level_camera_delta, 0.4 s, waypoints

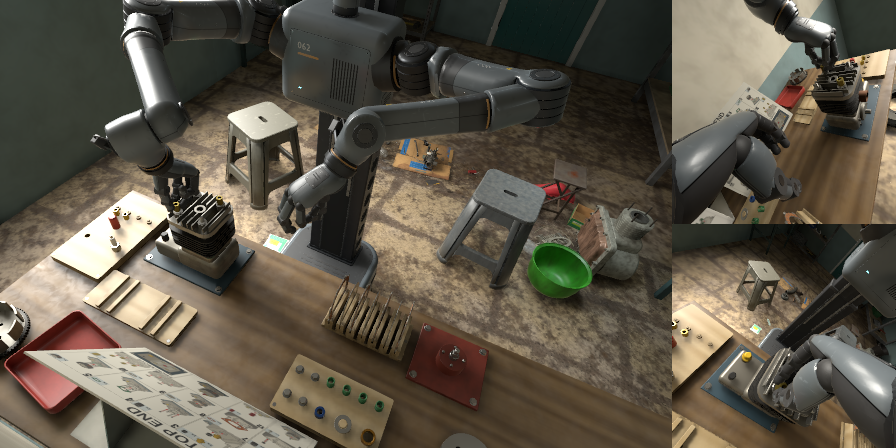R -297 630 635, -10 98 -19, 41 22 89, 7, tips 16 34 124, 24 56 126, 6 59 126, -13 40 66. L -11 589 570, 0 100 0, 87 0 50, 47, tips 17 -15 124, 26 -78 125, 6 -78 125, -13 -40 66. Base. Camera 832, 7 72 69, 100 -9 0

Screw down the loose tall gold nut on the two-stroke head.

R502501500499609499493t503519493i499489495m500488494r500500496 L500500499500500500501t500500500i500499500m500500500r500500499 B500500500
